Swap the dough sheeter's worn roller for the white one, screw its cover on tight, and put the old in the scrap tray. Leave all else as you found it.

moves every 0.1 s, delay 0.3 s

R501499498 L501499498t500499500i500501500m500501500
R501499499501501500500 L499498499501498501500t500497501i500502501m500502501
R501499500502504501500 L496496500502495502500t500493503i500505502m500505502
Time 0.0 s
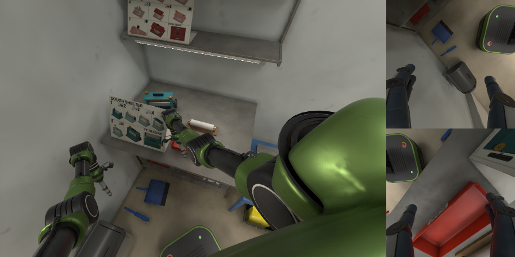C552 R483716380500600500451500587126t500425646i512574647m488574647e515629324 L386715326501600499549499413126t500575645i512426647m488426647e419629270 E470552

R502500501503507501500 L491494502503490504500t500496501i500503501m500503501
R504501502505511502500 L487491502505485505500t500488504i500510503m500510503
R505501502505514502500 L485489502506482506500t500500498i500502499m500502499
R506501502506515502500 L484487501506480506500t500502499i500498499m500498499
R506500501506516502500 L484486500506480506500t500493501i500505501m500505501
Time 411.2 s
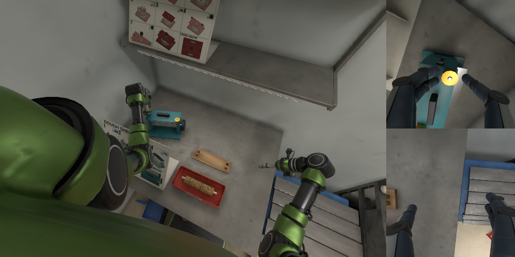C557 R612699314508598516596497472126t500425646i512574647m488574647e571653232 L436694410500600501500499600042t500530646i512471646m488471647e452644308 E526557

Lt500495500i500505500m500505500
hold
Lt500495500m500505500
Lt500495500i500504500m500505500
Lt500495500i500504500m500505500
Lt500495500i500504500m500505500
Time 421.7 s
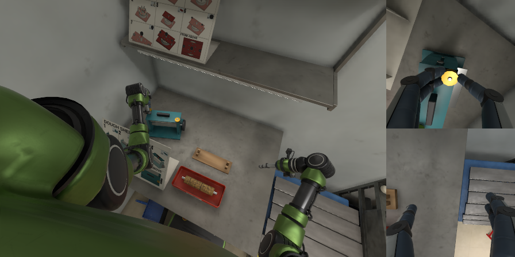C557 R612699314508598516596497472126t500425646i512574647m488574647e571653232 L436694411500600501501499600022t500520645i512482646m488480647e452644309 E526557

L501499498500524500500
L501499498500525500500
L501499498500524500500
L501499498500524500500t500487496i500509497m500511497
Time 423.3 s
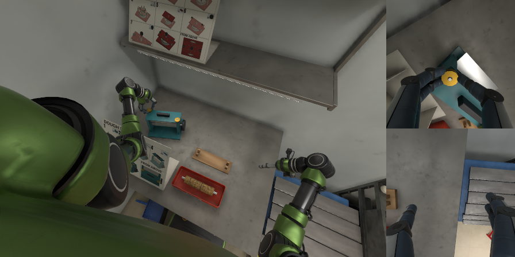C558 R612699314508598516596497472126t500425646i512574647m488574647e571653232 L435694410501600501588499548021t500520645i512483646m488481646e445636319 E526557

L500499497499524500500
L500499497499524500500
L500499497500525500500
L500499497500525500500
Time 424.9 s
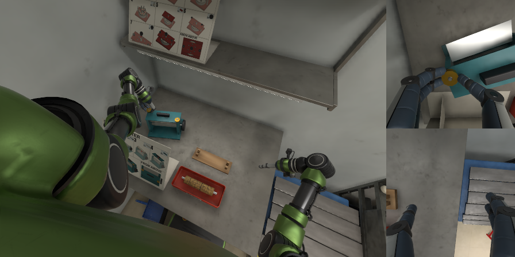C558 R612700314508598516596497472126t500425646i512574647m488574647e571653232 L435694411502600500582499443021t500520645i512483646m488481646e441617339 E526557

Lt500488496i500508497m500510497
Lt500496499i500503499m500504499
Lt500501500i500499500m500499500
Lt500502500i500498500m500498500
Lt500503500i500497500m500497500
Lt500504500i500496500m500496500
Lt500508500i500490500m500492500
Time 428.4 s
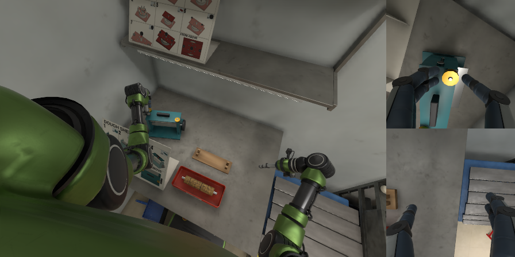C557 R612699314508598516596497472126t500425646i512574647m488574647e571653232 L436694410500600501502499600042t500530645i512471646m488471647e452644309 E526557

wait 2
Lt500496501i500504501m500505500
hold
Lt500496500i500505500m500505500
Lt500495500i500506500m500505500
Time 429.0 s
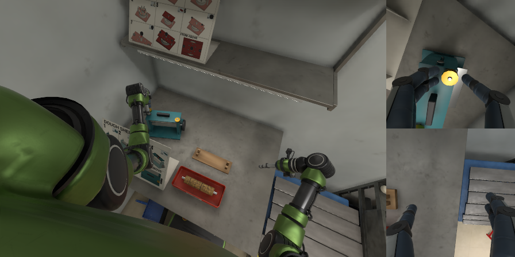C557 R612699314508598516596497472126t500425646i512574647m488574647e571653232 L436694410500600501500499600040t500529645i512472646m488472647e452644309 E526557

Lt500494500i500506500m500505500
Li500505500m500505500
Li500506500m500505500
Lt500500499i500503500m500501500
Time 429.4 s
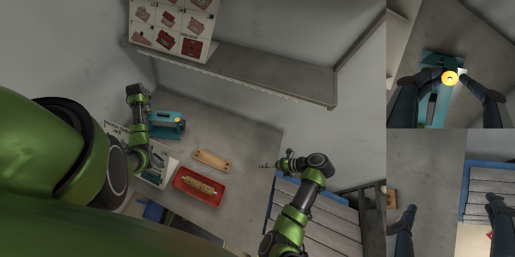C557 R612699314508598516596497472126t500425646i512574647m488574647e571653232 L436694410500600501500499600028t500523646i512478647m488478647e452644309 E526557

Lt500492497i500505498m500505498
Lt500486495i500509496m500509497
Lt500481493i500513495m500513495
hold
L500498498500502500500
L500498498500507500500
L500498498500513500500
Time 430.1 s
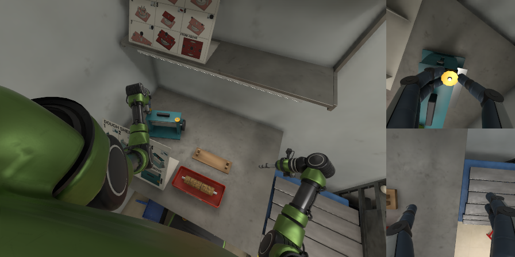C558 R612699314508598516596497472126t500425646i512574647m488574647e571653232 L436694410500600501500499600022t500520645i512481646m488481646e452644308 E526557

L500499498500519500500
L501499498501523500500
L501499498501524500500
L500499498501525500500
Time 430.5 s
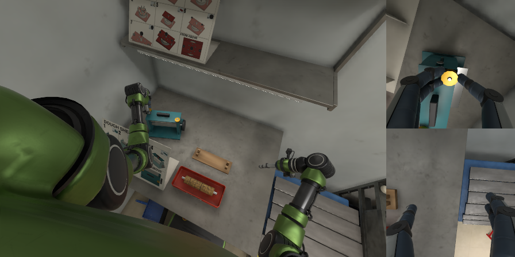C558 R612699314508598516596497472126t500425646i512574647m488574647e571653232 L436694410500600501509499600022t500520645i512481646m488481646e451644309 E526557

L500499498500525500500
L500498498500525500500
L500499498500525500500
L500499498500525500500
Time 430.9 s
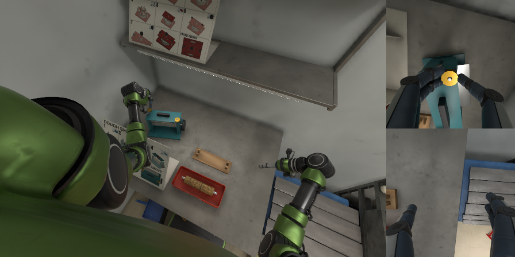C557 R612699314508598516596497472126t500425646i512574647m488574647e571653232 L436694410500600501540499592022t500520645i512481646m488481646e449643311 E526557

L500499498500524500500
L500499498500524500500
L500499498500524500500
L500498498500525500500
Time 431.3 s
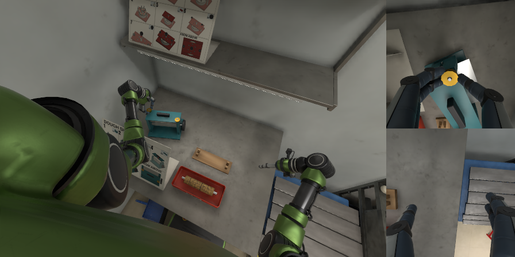C558 R612699314508598516596497472126t500425646i512574647m488574647e571653232 L436694410500600501565499576022t500520645i512481646m488481646e447641314 E526557

L500499497500525500500
L500499497500525500500
L499499497500525499500
L499498497499525500500
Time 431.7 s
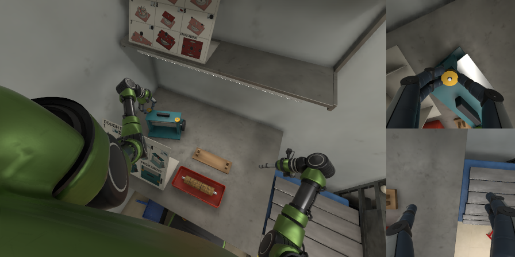C558 R612699314508598516596497472126t500425646i512574647m488574647e571653232 L435694410500600501584499555022t500520645i512481646m488481646e445638318 E526557

L499499497499524500500
L500499497500524500500
L500499497500524500500
L499499497500525500500
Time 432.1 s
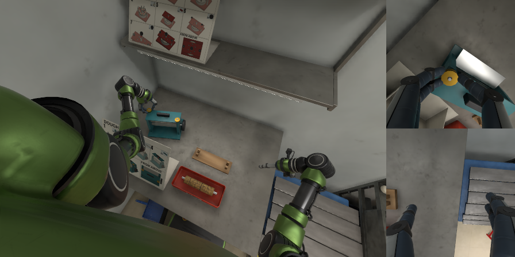C558 R612699314508598516596497472126t500425646i512574647m488574647e571653232 L435694410501600501596499528022t500520645i512481646m488481646e443634322 E526557

L499499498499525500500
L499499498499525500500
L499499498499525500500
L499499497500524500500
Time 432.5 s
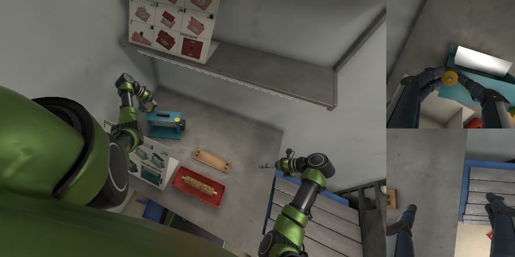C558 R612699314508598516596497472126t500425646i512574647m488574647e571653232 L435694411501600501600499500022t500520645i512481646m488481646e442629328 E526557

L499499497500524500500
L499499497500524500500
L499499497500525501500
L499499498500523501500
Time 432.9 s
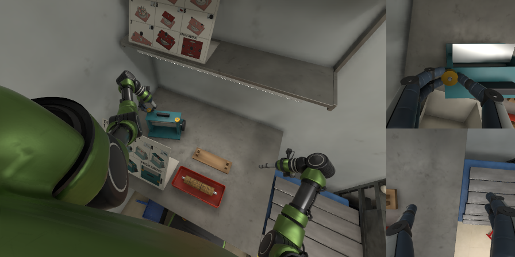C558 R612700314508598516596497472126t500425646i512574647m488574647e571653232 L435694411502600500596498472022t500520645i512481646m488481646e441624333 E526557

L499499498500520501500
L499499498499514500500
L499499498499508500500
hold
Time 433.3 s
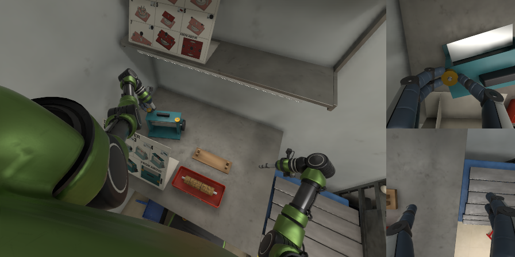C557 R612699314508598516596497472126t500425646i512574647m488574647e571653232 L435694411501600500585499447022t500520645i512481646m488481646e442618338 E526557

L499499498500501501500
hold
hold
hold
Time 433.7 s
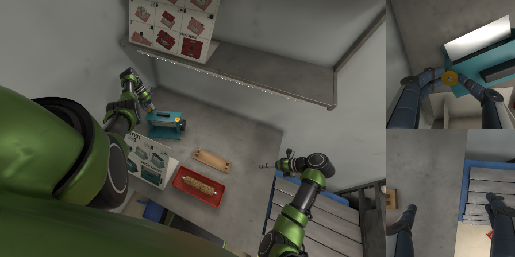C558 R612699314508598516596497472126t500425646i512574647m488574647e571653232 L435694411502600499581498441022t500520645i512481646m488481646e441616340 E526557

Lt500487496i500510497m500509497
Lt500496499i500503499m500503499
Lt500501500i500499500m500499500
Lt500502500i500498500m500498500
Lt500503500i500497500m500497500
Lt500503500i500496500m500496500
Lt500507500i500492500m500493500
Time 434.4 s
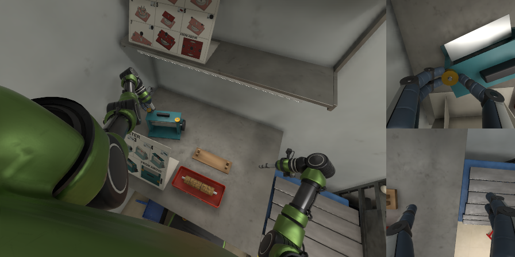C557 R612699314508598516596497472126t500425646i512574647m488574647e571653232 L435694411501600499581499441026t500523645i512480647m488480646e442616340 E526557

Lm500494500
Lt500504500m500495500
Lt500501500
L501498498500499500500
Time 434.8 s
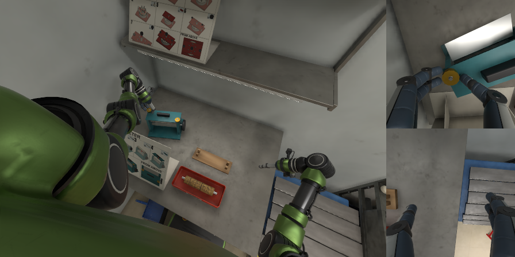C558 R612699314508598516596497472126t500425646i512574647m488574647e571653232 L435695411501600499581499441038t500529645i512473647m488474646e442616340 E526557

L500498498500492500500
L500498499500484500500
L500499499501473500500
L500499498501466500500
L500499497500461500500
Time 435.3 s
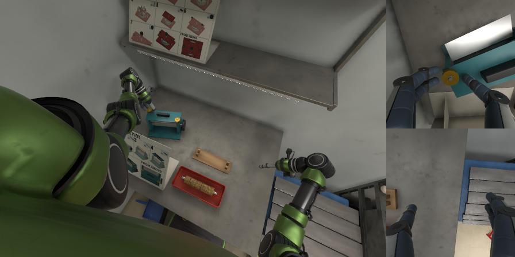C558 R612699314508598516596497472126t500425646i512574647m488574647e571653232 L435694411501600499582499443042t500530645i512471647m488471646e442616340 E526557

L501498498500460500500
L501498499500459500500
L501499499501459500500
L501499498501459500500
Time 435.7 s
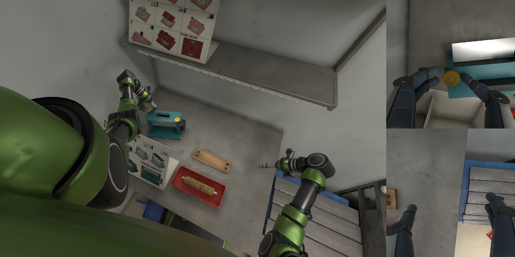C558 R612699314508598516596497472126t500425646i512574647m488574647e571653232 L435694411501600500597499475042t500530645i512471647m488471646e442624333 E526557

L501499498501459500500
L501499498501459500500
L500499498501459500500
L500499498500459500500
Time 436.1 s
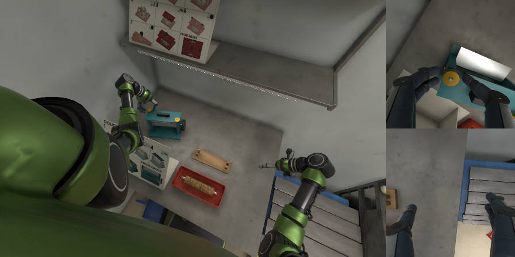C557 R612699314508598516596497472126t500425646i512574647m488574647e571653232 L435694411500600500597500523042t500530645i512471647m488471646e443633324 E526557

L501499499500459500500
L501499499501459500500
L501499499501459500500
L500499498501459500500
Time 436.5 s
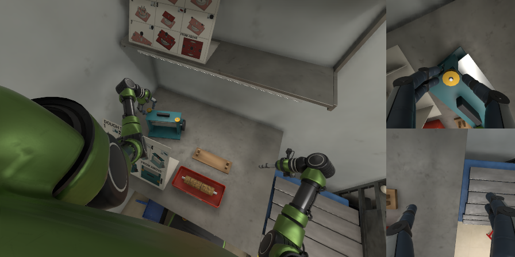C557 R612699314508598516596497472126t500425646i512574647m488574647e571653232 L435694410500600500571500570042t500530645i512471647m488471646e447640315 E526557

L500498499500461500500
L501499499500466500500
L500498501501473501500
L500499500501484501500
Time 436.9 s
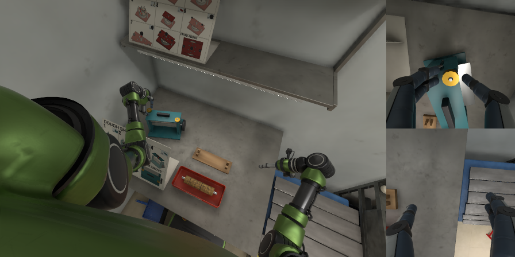C557 R612699314508598516596497472126t500425646i512574647m488574647e571653232 L436694410500600501530499595042t500530645i512471647m488471646e450644309 E526557

hold
L500499498500498500500
hold
hold
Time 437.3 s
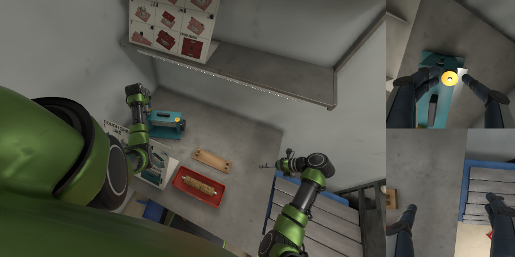C557 R612699314508598516596497472126t500425646i512574647m488574647e571653232 L436694411500600501501499600042t500530645i512471647m488471646e452644309 E526557

hold
Lt500495500i500505500m500504500
hold
Lt500495500i500505500m500504500
Lt500495500i500505500m500504500
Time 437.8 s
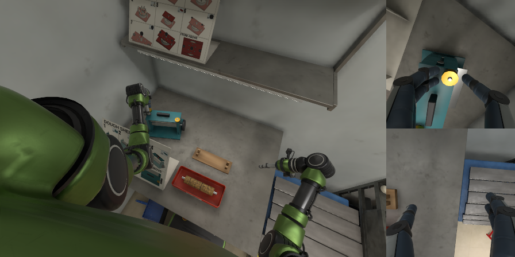C557 R612699314508598516596497472126t500425646i512574647m488574647e571653232 L436694410500600501500499600042t500530645i512471647m488471646e452644308 E526557

Lt500495500i500505500m500504500
Lt500495500i500505500m500504500
Lt500499500i500505500m500504500
Li500501500m500504501
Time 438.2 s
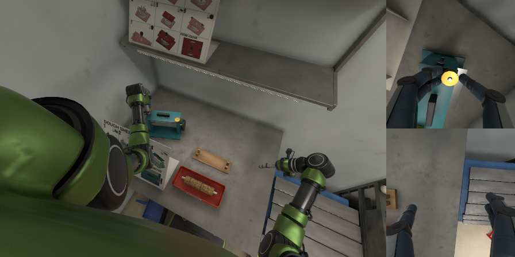C557 R612699314508598516596497472126t500425646i512574647m488574647e571653232 L436694410500600501500499600028t500523646i512479647m488477646e452644308 E526557

Lt500501500m500501501
Lt500492498i500506498m500503499
Lt500486495i500510497m500507497
Lt500486495i500510497m500508497
L501499499500502500500i500511496m500508497
L501499498500507500500i500511497
L501499498500513500500
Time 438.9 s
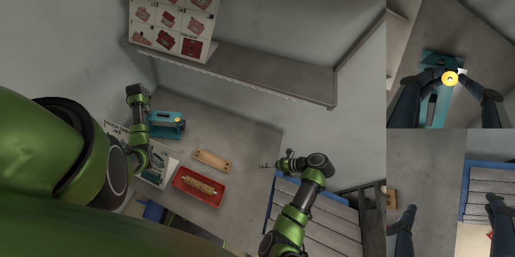C557 R612699314508598516596497472126t500425646i512574647m488574647e571653232 L436694410500600501500499600023t500520645i512481647m488480646e452644308 E526557

L501499498500519500500
L501498498500522500500t500487495m500508497
L501498498500524500500t500486495i500511496m500509497
L501498498500525500500t500484495i500512496m500510497
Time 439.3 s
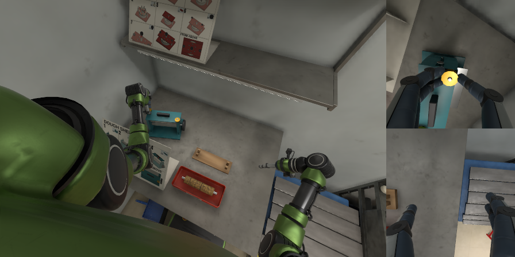C557 R612699314508598516596497472126t500425646i512574647m488574647e571653232 L436694410500600501510499600022t500520645i512481647m488481646e451644309 E526557

L500498498500525500500t500483494i500514495m500511496
L500498498500525499500
L500499498500524499500
L501498498500524499500
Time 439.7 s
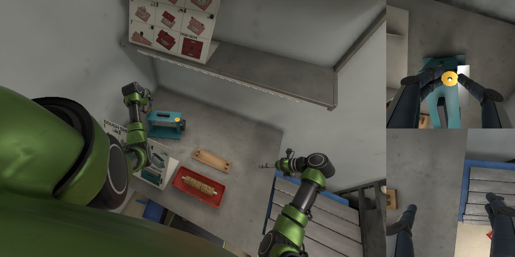C558 R612699314508598516596497472126t500425646i512574647m488574647e571653232 L436694410500600501537500593022t500520645i512482647m488481646e450643311 E526557

L501498498500524500500
L501498498500525500500
L501498497500525500500
L500498497500525500500
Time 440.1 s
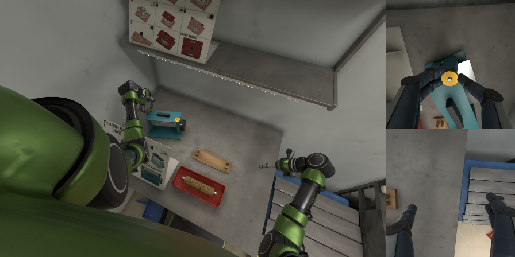C558 R612699314508598516596497472126t500425646i512574647m488574647e571653232 L436694410500600501562499579021t500520645i512482647m488481646e447640314 E526557

L500499497500524500500
L500499498500524500500
L500499497500524499500
L500498497500525499500
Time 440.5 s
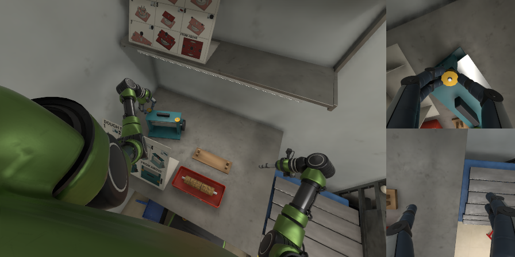C558 R612699314508598516596497472126t500425646i512574647m488574647e571653232 L436694410500600501582499558021t500520645i512482647m488481646e445638318 E526557

L500499497500525500500
L500499497500525500500
L500499497500524500500
L500499497500524500500
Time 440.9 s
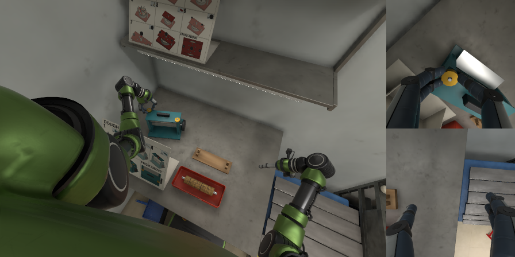C558 R612699314508598516596497472126t500425646i512574647m488574647e571653232 L435694411501600501593499535021t500520645i512482647m488481646e444635321 E526557

L500499497499524500500
L500499497499524500500
L499498497499525500500
L499498497500525501500
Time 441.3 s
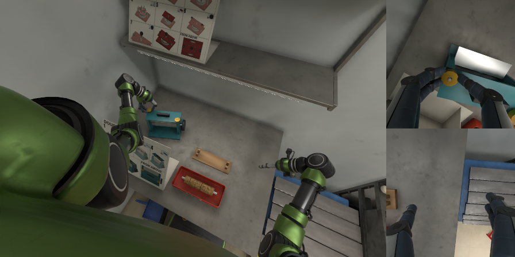C558 R612699314508598516596497472126t500425646i512574647m488574647e571653232 L435694411501600501600499504021t500520645i512482646m488481646e442629328 E526557

L499499497500525501500
L499499497500524501500
L499499497500524500500
L499499497500522500500
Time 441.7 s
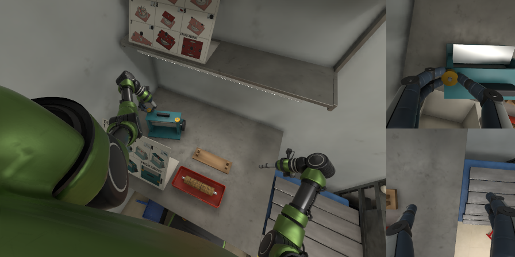C558 R612699314508598516596497472126t500425646i512574647m488574647e571653232 L435694411501600500597499475021t500520645i512482646m488481646e442624333 E526557

L499499497499520500500
L499499497499514501500
L499499497499508501500
L499499497500503501500
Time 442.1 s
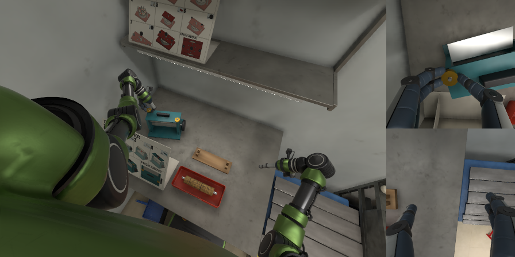C558 R612699314508598516596497472126t500425646i512574647m488574647e571653232 L435695411502600500586499449021t500520645i512482646m488481646e441618338 E526557

hold
hold
hold
Lt500487495i500510496m500509497
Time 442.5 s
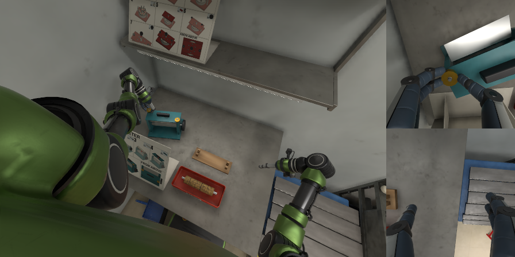C558 R612700314508598516596497472126t500425646i512574647m488574647e571653232 L435695411502600500581498441021t500520645i512482646m488481646e441616340 E526557

Lt500496499i500504499m500503499
Lt500501500i500499500m500499500
Lt500502500i500498500m500498500
L499499498t500503500i500497500m500497500
Lt500504500i500497500m500496500
Lt500508500i500491500m500493501
Lt500506500i500493500
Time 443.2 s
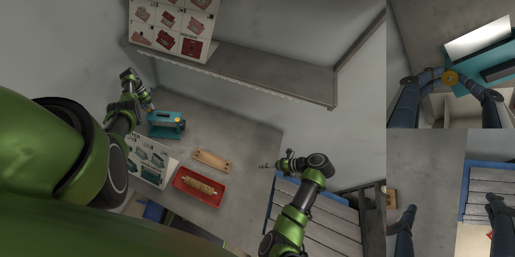C558 R612699314508598516596497472126t500425646i512574647m488574647e571653232 L435695411502600500581499441025t500522645i512480647m488480646e442616340 E526557

Lm500495500
hold
L501498498500499500500
L500498498500492500500m500499500
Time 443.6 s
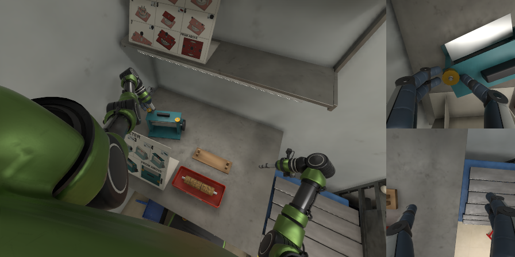C558 R612699314508598516596497472126t500425646i512574647m488574647e571653232 L435695411501600500581499441040t500529645i512472647m488473647e442616340 E526557

L500498498500484500500
L500498499500473500500
L500499498500466500500
L500499498500461500500
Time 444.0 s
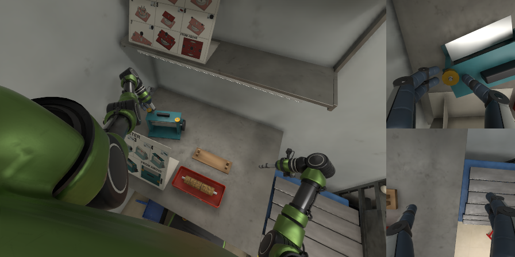C558 R612699314508598516596497472126t500425646i512574647m488574647e571653232 L435695411501600499583499445041t500530645i512471647m488471646e442616340 E526557

L501499498501459500500
L501498498501459500500
L501499498501459500500
L501499498500459500500
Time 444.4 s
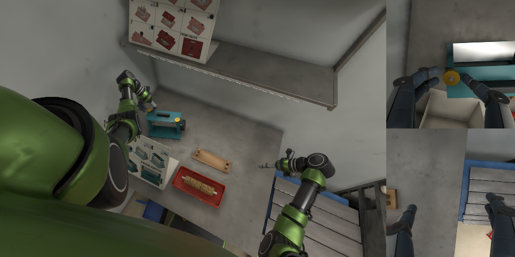C558 R612699314508598516596497472126t500425646i512574647m488574647e571653232 L435695411501600499598499481042t500530645i512471647m488471646e442624333 E526557

L501499498500459500500
L501499499500459500500
L500499499501459500500
L500499499501459500500
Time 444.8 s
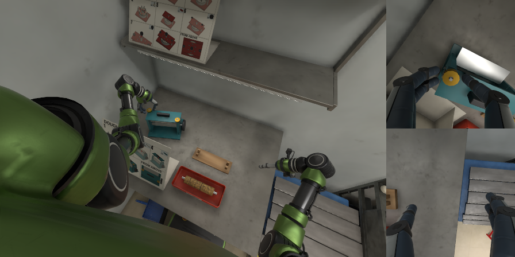C557 R612699314508598516596497472126t500425646i512574647m488574647e571653232 L435694410501600500594499535042t500530645i512471647m488471646e444634322 E526557

L500499498501459500500
L501499498501460500500
L501499498500460500500
L501499499500459500500
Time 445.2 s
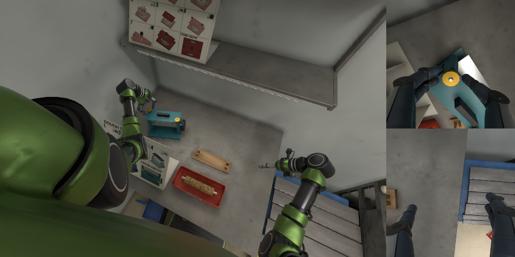C557 R612699314508598516596497472126t500425646i512574647m488574647e571653232 L435695410501600500571499571042t500530645i512471647m488471646e446639316 E526557

L501498499500460501500
L501499499501466501500
L500498500501473501500
L500499500501484500500
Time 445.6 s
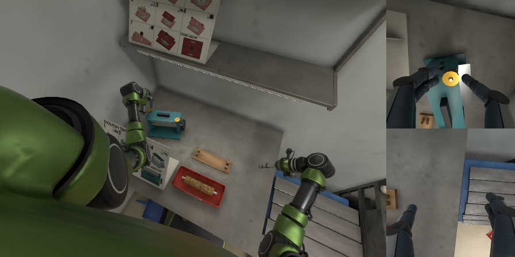C557 R612699314508598516596497472126t500425646i512574647m488574647e571653232 L436695410501600500530499595042t500530645i512471647m488471646e449643311 E526557

hold
L500499499500498500500
hold
hold
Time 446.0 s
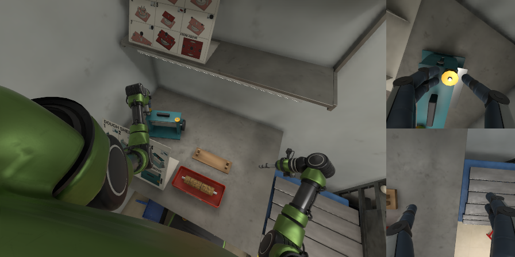C557 R612699314508598516596497472126t500425646i512574647m488574647e571653232 L436694411500600501501499600042t500530645i512471647m488471646e452644309 E526557

Lt500496500i500505500m500504500
Lt500495500
Li500506500m500504500
Lt500495500i500506500m500504500
Lt500495500i500506500m500504500
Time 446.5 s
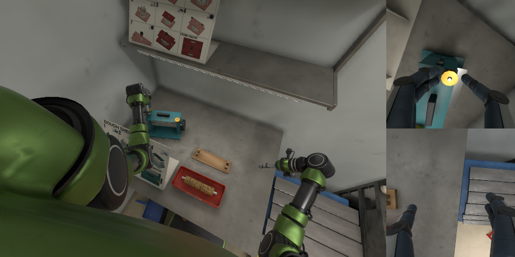C557 R612699314508598516596497472126t500425646i512574647m488574647e571653232 L436694411500600501500499600036t500527645i512474647m488474646e452644309 E526557

Lt500495500i500506500m500504500
Lt500495500i500506500m500504500
Lt500501500i500501499m500501500
Lt500494498i500505498m500504499
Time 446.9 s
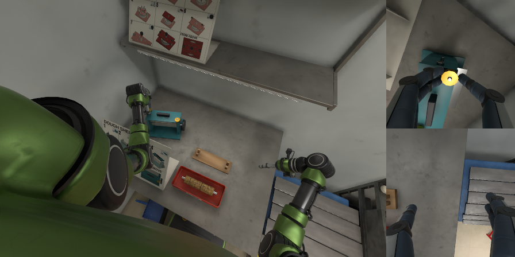C557 R612699314508598516596497472126t500425646i512574647m488574647e571653232 L436694411500600501500499600025t500521645i512480647m488478646e452644309 E526557

Lt500488495i500510496m500509497
Lt500482493i500514495m500512496
L501499498500505500500m500512496
L501499498500510500500
L501499498500516500500t500490497i500509497m500508498
L501499498500521500500t500489496i500510497
L501499498500524500500t500490497i500509497
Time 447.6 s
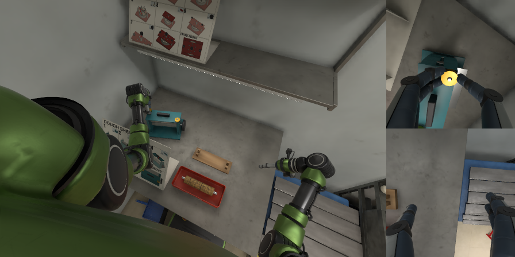C558 R612699314508598516596497472126t500425646i512574647m488574647e571653232 L436694410500600501503499600021t500519645i512482646m488480646e452644308 E526557

L501499498500525500500t500489496
L501499498500525500500t500487495i500510496m500509497
L500499498500524500500t500488496i500510497m500508498
L500499498500524500500t500486495i500511496m500509497
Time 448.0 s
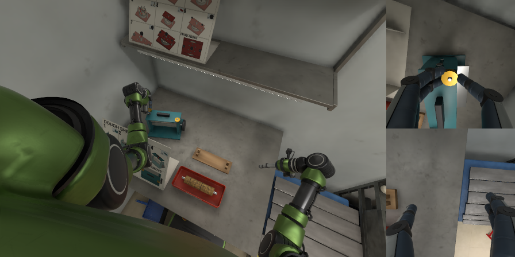C557 R612699314508598516596497472126t500425646i512574647m488574647e571653232 L436694410500600501530499595022t500520645i512482646m488480646e450643310 E526557

L500499498500524499500t500488496i500510497m500508498
L500499498500525499500t500487495i500511496m500509497
L500499498500525499500t500488496i500510497m500508498
L500499498501525500500t500489497i500509498
